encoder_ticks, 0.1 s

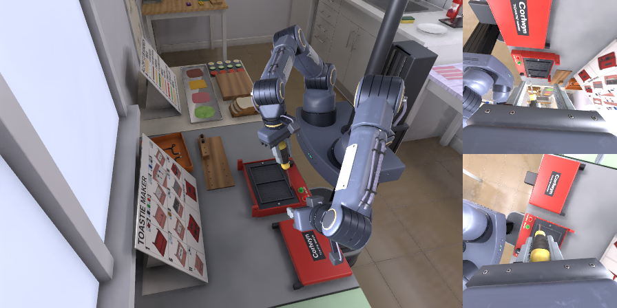R joints -43 61 20 50 -11 87 -54, 379 242 1073, -25 16 -95, 89 42 -16, 29. L joints 17 30 -42 74 33 104 33, 389 428 1050, 0 -70 -71, 100 0 0, 56. Torso joints 524. Base. Camera 662 840 1691, -14 -71 -69, -98 20 -1
1562,2747,2273,2615,1920,3043,1428,29,2245,2387,1571,2887,2421,3235,2428,56,524,0,0,2048

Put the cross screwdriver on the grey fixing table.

1581,2724,2269,2652,1956,3012,1506,0,2215,2357,1571,2914,2415,3226,2449,56,524,0,0,2048
